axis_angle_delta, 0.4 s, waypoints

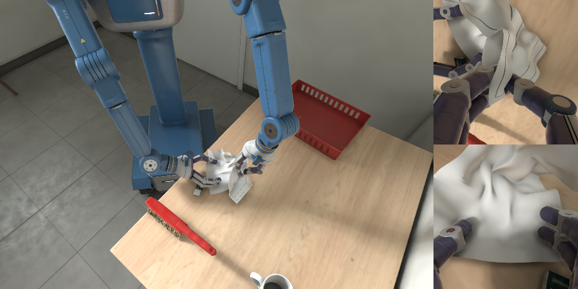R 526 192 17, 6 91 -40, 99 -2 10, 71, tips 0 -45 146, 12 44 147, -12 43 147. L 593 283 113, -8 -30 -95, 44 84 -31, 0, tips 0 6 146, 12 -3 147, -12 -4 146. Camera 997 153 799, -60 6 -80, 13 99 -2

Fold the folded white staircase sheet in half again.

right position: -0.1 0.1 -0.4; rotation: -0.37 0.92 0.15 0.5; gripper: 7.3; thumb: 0.0 0.1 0.0; index: 0.0 0.0 0.0; middle: 0.0 0.3 0.0
left position: -3.3 1.8 0.0; rotation: 0.31 -0.33 0.89 10.8; thumb: 0.0 -1.1 -0.5; index: 0.0 1.1 -0.5; middle: 0.0 0.7 -0.3
